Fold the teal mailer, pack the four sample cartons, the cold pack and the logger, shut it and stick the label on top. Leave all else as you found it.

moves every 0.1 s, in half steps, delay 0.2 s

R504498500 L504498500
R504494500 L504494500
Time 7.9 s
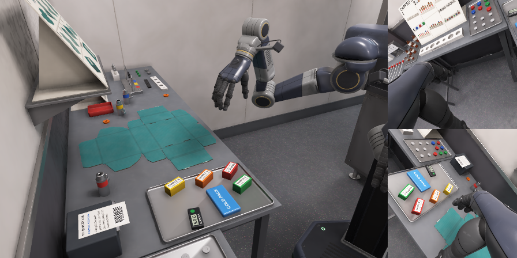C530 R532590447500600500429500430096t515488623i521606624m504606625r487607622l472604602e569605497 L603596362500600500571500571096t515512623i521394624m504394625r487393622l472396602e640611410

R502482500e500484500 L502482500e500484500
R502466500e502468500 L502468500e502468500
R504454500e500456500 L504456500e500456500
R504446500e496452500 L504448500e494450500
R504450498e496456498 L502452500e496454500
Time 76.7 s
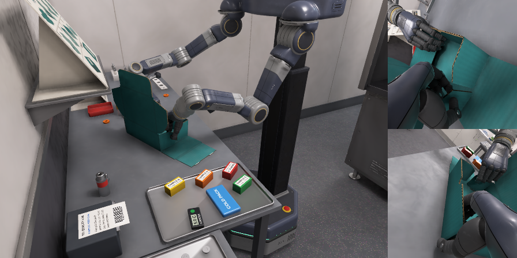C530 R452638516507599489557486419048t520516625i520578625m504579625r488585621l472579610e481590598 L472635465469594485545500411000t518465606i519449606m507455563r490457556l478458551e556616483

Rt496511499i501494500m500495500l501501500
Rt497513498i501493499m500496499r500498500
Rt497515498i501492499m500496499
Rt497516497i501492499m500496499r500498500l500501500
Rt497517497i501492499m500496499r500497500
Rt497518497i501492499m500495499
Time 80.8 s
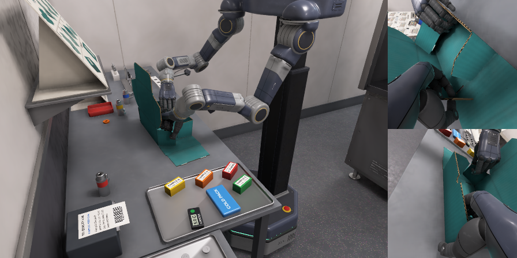C530 R471638526501599489511489401057t515511624i521583625m504583625r488588622l472594607e504605621 L472635466469594485544500410000t514464607i520450606m507454562r490457556l478458551e556616483

hold
hold
Rr500496500 L502512496t507480487i503513492
R502498501500498500500t500498500i500502500m500502500r500498500l500501500 L502518496
R499496506500490500500 L502520496
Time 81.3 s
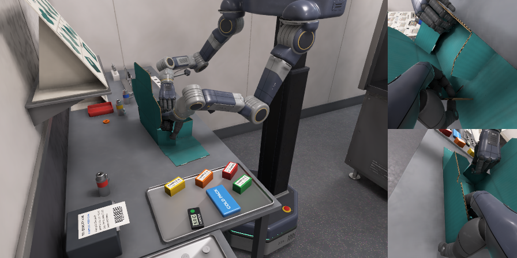C530 R471638526501599489511489401057t515511624i521583625m504583625r487586622l472593608e504605621 L472635466469594485544500410000t514465607i520450606m507454562r490457556l478458551e556616483

R495496511500480500500t500496500i500504500m500503500r501500500l500503499
R493496514500476500500r500499500 Lt506480488i503513491
R494494517500476500500t500495500i501504500m500504500r500501500l500504498
R491490522500480500500t500495500i501504500m500505500r500502500l500504498
R486488524500482500500i501504500r500501500l500502499
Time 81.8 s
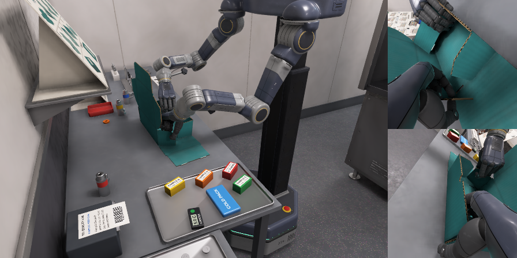C530 R470637528502599490525489404065t515508624i520588625m504586625r488591622l472596607e499602620 L472636466468594485544500410000t514465606i520450605m507454561r490457556l478458551e556616483

R479490516498476499500l500499501
R472494506497470501500t500501500r500499500l500499500
R470494496499472502500t500506500i501495501m500498500r500498500l500493503
R470496489499478502500t501512500i501491501m500496500r500498500l500499501e459470471
R469496482497484501500t501522499i500485501m500493500r500496501l499498501
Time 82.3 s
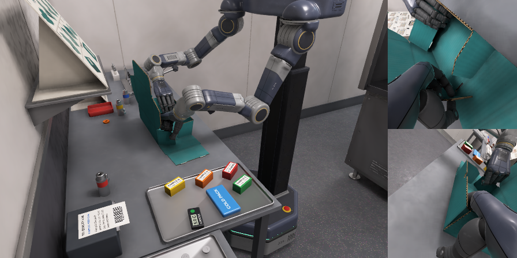C530 R464635531505599491547489412075t515504624i520595625m504592625r488596621l473596606e491596616 L472636466468594485544500410000t514464606i520449604m507454562r490457556l478458551e556616483

R470498479498490499500t501522498i500486500m500493499r500496501l499498501
R471498477500496500500t501518497i499488500r500496500l500499500
R473498478t499490500i500503499m500497500r500497500l500498501
R475498474t499488501i500499500m500497501r500490500l500495501
R478498473t498488501m500498501
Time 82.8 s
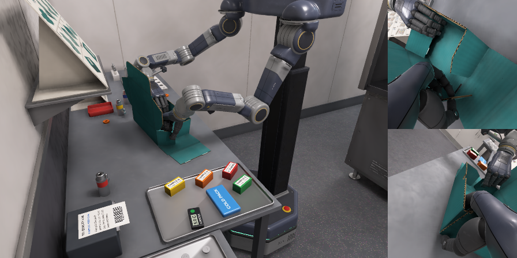C530 R456635527506599491556489418045t516523624i521582626m504584625r488591622l473591608e484591607 L472636466468594485544500410000t515464606i520449604m507455562r490457556l478458551e556616483

R486500484t499494500i500496500l499494501
Rt500499500i500496500l499498500
Rt500501500l499498500
Rl499498500
R499498502t500504500i500499500m500496500r500496500l500499500
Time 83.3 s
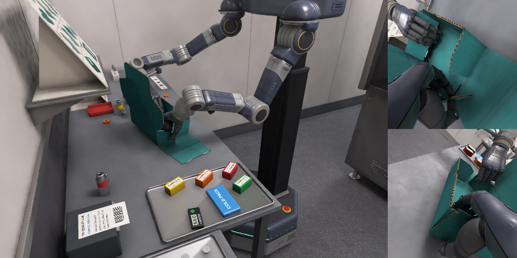C530 R452635522506599491556489418056t515511624i521582625m504582626r488582622l472587609e481589603 L472636466468594485544500410000t515464606i520449604m507454562r490457556l478458551e556617483

R495494502504490502500t500504500i499500500m500495500r500495500
R490490502506480505500t500508500m500491500r500491500l501500500
R489490504508480506500t500511500m500497500r500501499
R489492508509482504500t500511500i501500500m500501500
R491492509507486504500t500511500i501500500
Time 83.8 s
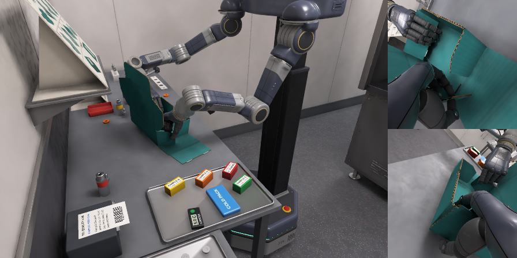C530 R450634523504600495564493423047t515517625i521582626m504576626r488577622l472586609e479585599 L472636466468594485544501410000t515464606i520449604m507455562r490457556l478458551e556616483

R494494508504492502500t500511500i501500500m500500499r500501500
R496496507502496501500t500510500i500500499
Rt501508497i500491500m500493499r500498500l500499500
Rt502519492i499482499m500488498r500496500l500498500
Rt503528486i500476498m501484496r500494499l500497501
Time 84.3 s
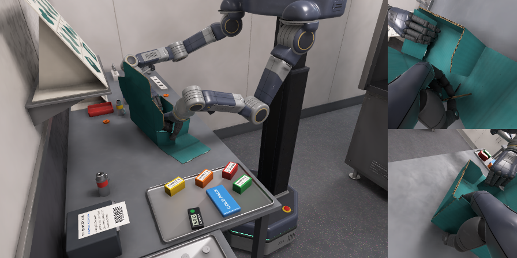C530 R448633524502600499570498429040t515530625i521589625m504582626r488582622l473586609e477583596 L472636466468594485544501410000t515464606i520449604m507455562r490457556l478458551e556616483

Ri500479498r500494499
Rt503528488m501485497r500495499
Rr500495500 Lt505481489i503514493
Rl500501500
hold
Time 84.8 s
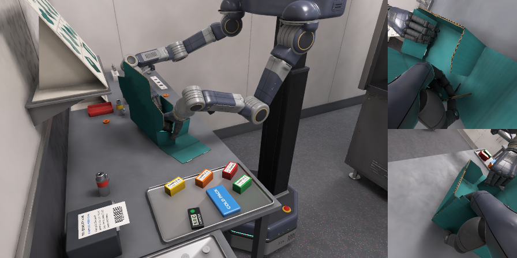C530 R448633524502600499570498429034t515532623i521582625m504579624r487577622l473583610e477583597 L472636466468594485544501410000t515464606i520449604m507455563r490457556l478458551e556616483

Rr500495499
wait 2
R513508502496504498500 L504510500
R524516501495510497500e514520525 L504506500
R531518500494514495500e519524529
R533518496492514494500t503530487i499485498m500489499r501495499l500501500
R533518492491512496500 L504508497
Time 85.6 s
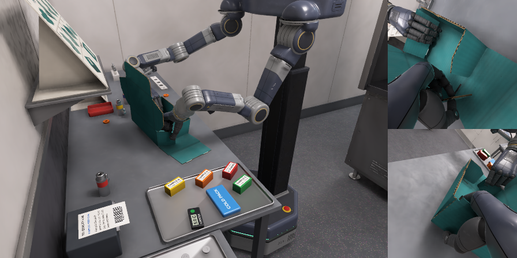C530 R451635524503600497566495425033t515531624i521581625m504577624r487576622l473584610e480586601 L472636466469594485544500410000t515464606i520450605m507455563r490457556l478458551e556616483

R534516490493512496500
R534514490493514496500i500486498r500497499
R534512490493514496500
R534512490493514496500
R531512491493512496500
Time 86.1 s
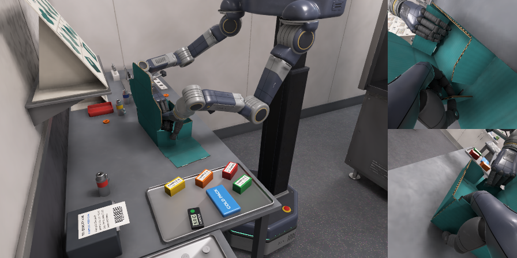C530 R460640523507599489556487418033t516530624i521580625m504577625r488575621l473585610e487595608 L472636466469594485544500410000t515464606i520450605m507454562r490457556l478458551e556616483

R521508493
R512508495499502497500
R506508496t502529488r500495499
hold
R506506496500500500500
